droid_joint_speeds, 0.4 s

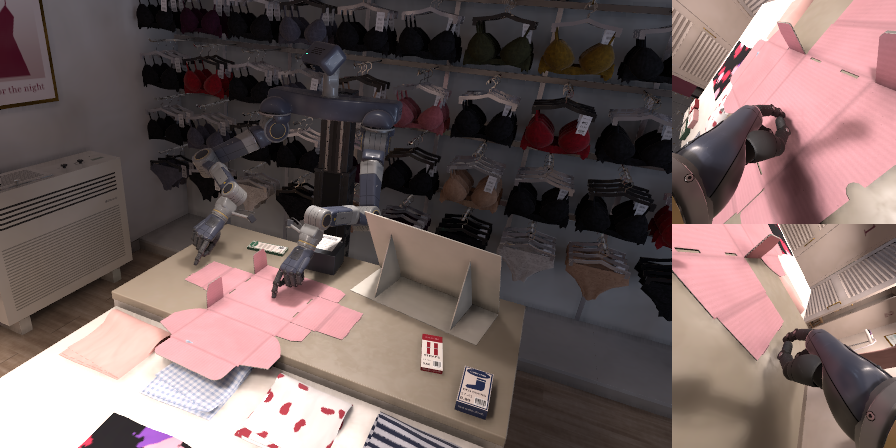R joints 50 62 -98 92 14 -66 53, 575 -247 22, 15 -31 -94, 99 2 15, 0, tips 33 78 94, 29 110 121, 6 40 64, -10 38 59, -22 37 55. L joints 7 42 -26 67 16 -69 -4, 635 107 14, -1 7 -100, -93 36 3, 0, tips 33 -78 94, 29 -110 121, 6 -40 64, -10 -37 59, -22 -38 55. Torso joints 608. Base. Camera 1813 570 820, -88 -25 -41, -30 95 7

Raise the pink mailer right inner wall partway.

[-0.08, -0.11, -0.06, -0.12, -0.17, 0.02, 0.08, 1.00, 0.000, 0.000, 0.000, 0.000, 0.000, 0.000, 0.000, 0.000, 0.000, 0.000, 0.000, 0.000, 0.000, 0.000, 0.000, 0.00, 0.00, 0.00, 0.00, 0.00, 0.01, 0.00, 1.00, 0.000, 0.000, 0.000, -0.001, 0.007, 0.000, 0.000, 0.000, 0.000, 0.000, 0.000, 0.000, 0.000, 0.000, 0.000, 0.000, 0.000, 0.000, 0.000]
